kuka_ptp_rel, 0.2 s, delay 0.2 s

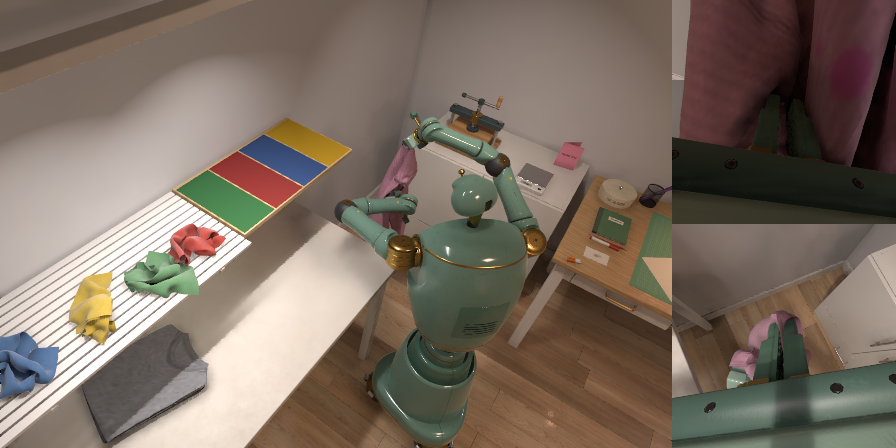R joints 135 -6 -84 61 112 -103 66, 617 96 1180, 66 11 -74, 46 -84 28, 3. L joints 95 32 -96 114 53 -100 -54, 621 120 867, 82 7 -57, -8 100 -1, 11. Torso joints 204. Base. Camera -927 742 2302, 69 -17 -70, -16 -98 8

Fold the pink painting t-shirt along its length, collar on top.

R: GRIP(4.4)
